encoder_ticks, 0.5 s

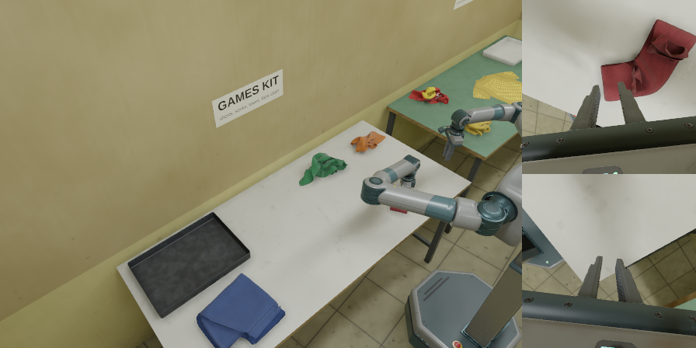R joints 81 53 -79 123 87 -96 19, 505 -258 151, 0 0 -100, 77 -63 0, 26. L joints 90 33 -104 120 84 -80 123, 492 128 72, -2 4 -100, 57 -82 -4, 35. Torso joints 699. Base. Camera -200 1450 1625, 60 -40 -70, -60 -80 -6
2970,2648,1153,3447,3043,955,2264,26,3071,2422,867,3410,3002,1135,3442,35,699,0,0,2048

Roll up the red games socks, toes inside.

2970,2647,1153,3447,3042,954,2264,26,3043,2485,867,3471,2920,1191,3454,35,699,0,0,2048
